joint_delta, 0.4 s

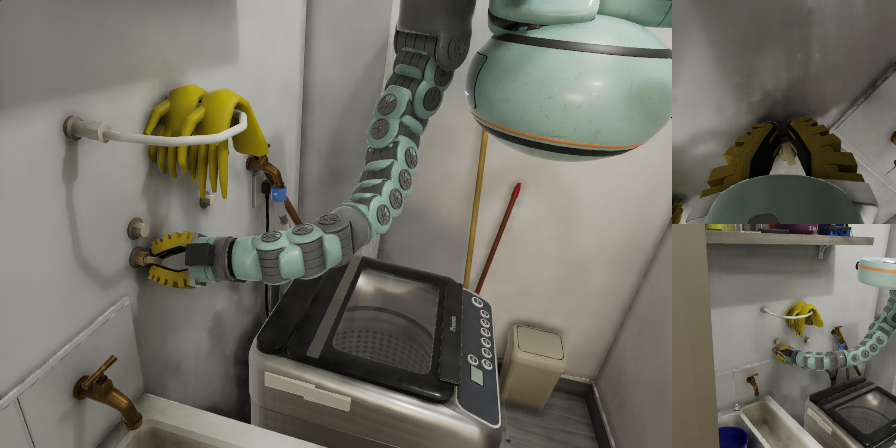R joints -52 10 -15 12 -105 -20 39, 578 391 1086, 97 14 -18, -23 60 -77, 9. Torso joints 790. Camera 188 894 1473, 20 -87 -46, -96 -26 8

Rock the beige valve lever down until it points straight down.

R446501542494508508747498
